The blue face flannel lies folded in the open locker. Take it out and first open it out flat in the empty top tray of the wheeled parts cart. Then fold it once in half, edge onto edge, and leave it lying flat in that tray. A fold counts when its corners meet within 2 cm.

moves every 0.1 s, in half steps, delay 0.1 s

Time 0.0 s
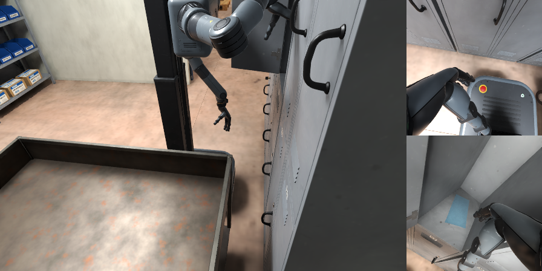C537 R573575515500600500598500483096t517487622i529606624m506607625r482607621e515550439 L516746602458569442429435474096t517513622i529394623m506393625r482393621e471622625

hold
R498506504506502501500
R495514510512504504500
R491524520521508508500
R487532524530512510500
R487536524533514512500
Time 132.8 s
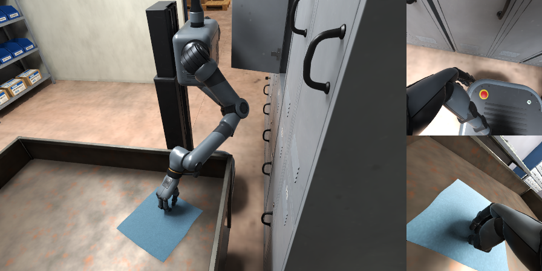C537 R454715422501600500435501424010t517536623i525563624m506562624r487540566e529649501 L522758601458569442429435474096t517513622i529394623m506393625r482393621e459648637

Rt501515495i500494498m500493497r500500497
Rt501513496i500495499
Rt500503499i500499500m500498500r500500497
Rt499485504i500505503m500506503r500500503
Rt499493503i500502502m500501502
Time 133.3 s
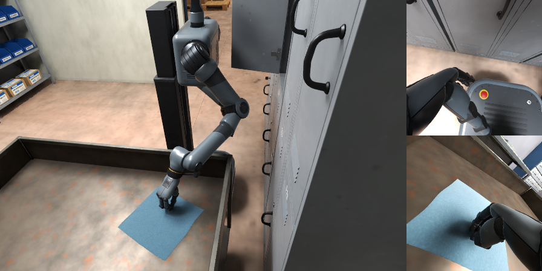C537 R454716422501600501435501424000t518545620i525558623m506557623r487540563e529649501 L522758601458569442429435474096t517513622i529394623m506393625r482393621e459648637

R502508502t499497502i500500501m500498501
R502508502i500498501
Rt500501501i500497501m500496501
R500508502t500502501i500497501m500496501
R502506502t500503500i500495500m500495500
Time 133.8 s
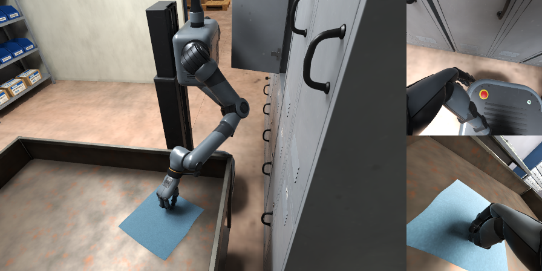C537 R454715422501600501435501424000t517540623i524557625m506556625r487540567e529649501 L522758601458569442429435474096t517513622i529394623m506393625r482393621e459648637

Rt500504500i499494500m500494500
Rt500505500i499494499m500494500
Rt500503499i500498499m500498499
R500508502t500508497i500495498m500497498r500500499
Rt501512496i499492497m500495497r500500497
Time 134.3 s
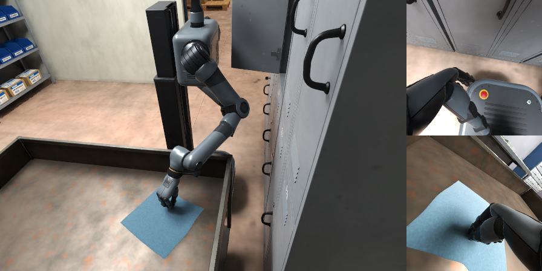C537 R454715422501600501435501424000t517543624i524553625m506549625r487540567e529649501 L522758601458569442429435474096t517513622i529394623m506393625r482393621e459648637

hold
Rt501511497
R500506502504500498500t501505498i500497499m500500499
R500508500t501500499i500499499m500502499r500500502
R498508498t500492500i501507500m500510500r500500503
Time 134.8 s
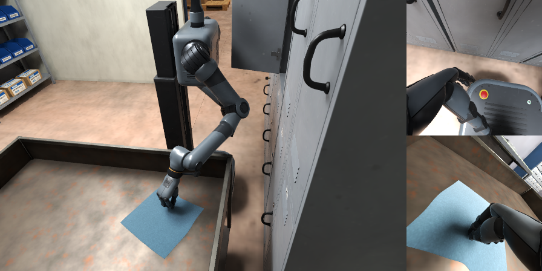C537 R454715422502600502435503424000t516543624i524552625m506549625r487540564e529649501 L522758601458569442429435474096t517513622i529394623m506393625r482393621e459648637

R496506498t500497499i500502499m500503500
R496506497t500491500i501508500m500507501
R495506495t500493500i501506500m500503500
R495506495t500487500i501512500m500510500
R496506497t500490501i501509501m500508501
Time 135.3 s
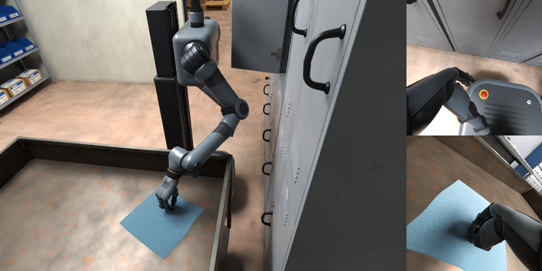C537 R453715421502600503435503424003t517537623i524557624m506556624r487540567e528650499 L522758601458569442429435474096t517513622i529394623m506393625r482393621e459648637

R498504496t500486500i501513501m500513501
R498504496498500502500t500487500i501512501m500511501
R498506496495500505500t500484499i502517500m500516500
R498506496495498505500t500489500i502519499m500519499
Rt500484501i502523499m500523499
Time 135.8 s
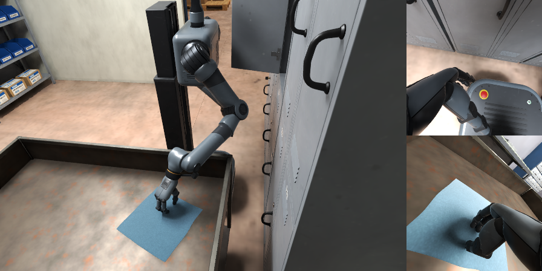C537 R452715420500600500435501424034t517521622i526572624m506571624r487540567e528650499 L522758601458569442429435474096t517513622i529394623m506393625r482393621e459648637

R500504500498500502500t500483501i501513500
Rt500485500i500500501m500502501
Rt500490499i499494501m500494501
Rt500495500i499494501
Rt500499501m500497501
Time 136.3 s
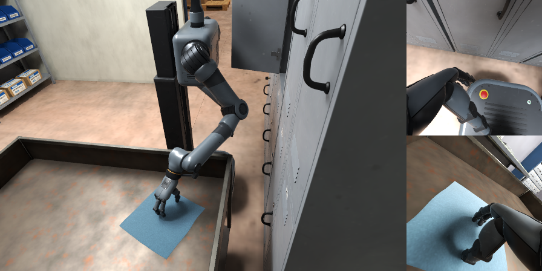C537 R452715420499600499435499424070t517502623i527588624m506589624r487540567e528650500 L522758601458569442429435474096t517513622i529394623m506393625r482393621e459648637

Rt500501501
Rt500503500
Rt500500501i500499500m500499500
R500506500502500500500t501517501i499491500m500492499r500500498
Rt502533498i499484499m500485497r500500497
R498508496t503541494i499482498m500482496r500500497
